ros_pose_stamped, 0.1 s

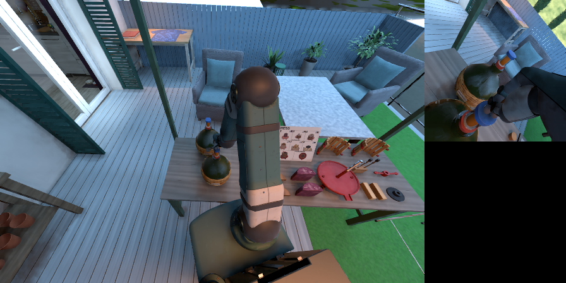R 506 -31 1081, 0 0 -100, 99 -11 0, 0, tips 15 55 120, 22 45 123, 6 48 123. Base. Head -17 52. Camera 11 150 1804, 59 -18 -78, -29 -96 0
pose: {position: {x: 0.5056, y: -0.0307, z: 1.0809}, orientation: {x: 0.744, y: 0.669, z: 0.002, w: 0.000}}
gripper: {position: 0.0000}
thumb: {thumb_x: 0.0153, thumb_y: 0.0547, thumb_z: 0.1200}
index: {index_x: 0.0218, index_y: 0.0451, index_z: 0.1233}
middle: {middle_x: 0.0061, middle_y: 0.0479, middle_z: 0.1234}
base: {forward: 0.0000, left: 0.0000, turn_left: 0.000}
head: {pan: -0.299, tilt: 0.902}

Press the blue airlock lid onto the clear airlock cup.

pose: {position: {x: 0.5051, y: -0.0291, z: 1.0760}, orientation: {x: 0.743, y: 0.669, z: 0.002, w: -0.001}}
thumb: {thumb_x: 0.0198, thumb_y: 0.0797, thumb_z: 0.1029}
index: {index_x: 0.0184, index_y: 0.0252, index_z: 0.1113}
middle: {middle_x: 0.0055, middle_y: 0.0371, middle_z: 0.1176}
head: {pan: -0.298, tilt: 0.901}
